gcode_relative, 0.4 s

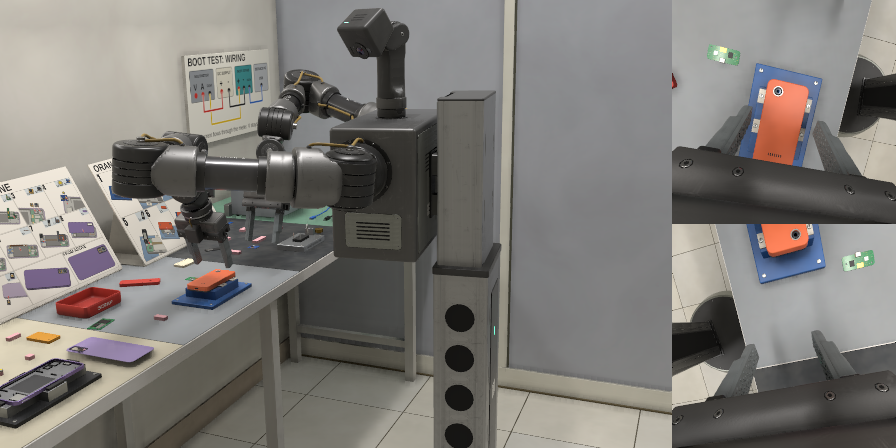R 405 -79 893, 4 32 -95, 99 -11 0, 65. L 453 94 883, -3 -34 -94, -99 11 0, 74. Base. Camera -378 1645 1396, 31 -92 -24, -95 -32 -3

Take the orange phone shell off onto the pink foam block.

T1 G91 G1 X-0.3 Y-0.4 Z-0.2
T2 G91 G1 X-0.1 Y-0.5 Z-2.9 A0.1 B0.2 C-0.2 S74.0
